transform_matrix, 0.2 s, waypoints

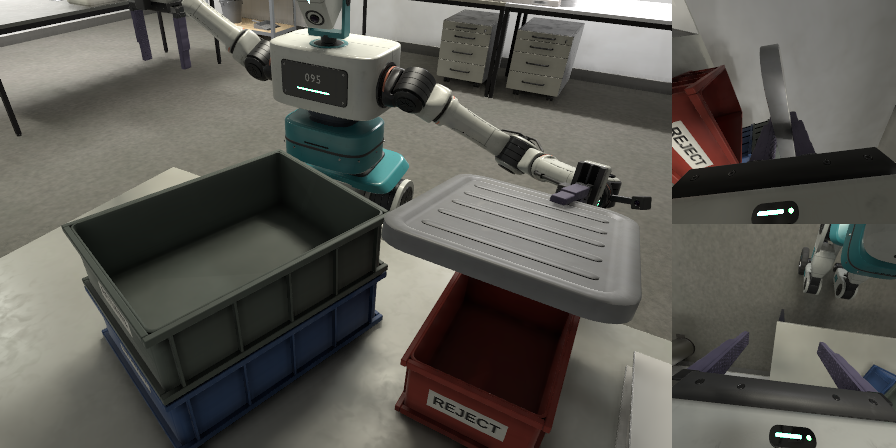R 343 -312 301, 0 0 -100, 0 100 0, 128. L 429 658 231, 94 -22 27, -27 1 96, 23. Camera 1174 689 651, -71 -42 -57, -52 86 1
right matrix: -1.000 0.000 0.000 0.343 0.000 1.000 0.000 -0.312 0.000 0.000 -1.000 0.301; gripper: 0.128
left matrix: 0.215 -0.275 0.937 0.429 0.975 0.007 -0.222 0.658 0.055 0.961 0.269 0.231; gripper: 0.023

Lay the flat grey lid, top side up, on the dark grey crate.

right matrix: -1.000 0.000 0.000 0.343 0.000 1.000 0.001 -0.312 0.000 0.001 -1.000 0.301
left matrix: 0.239 -0.296 0.925 0.436 0.969 0.016 -0.245 0.635 0.058 0.955 0.290 0.278; gripper: 0.000
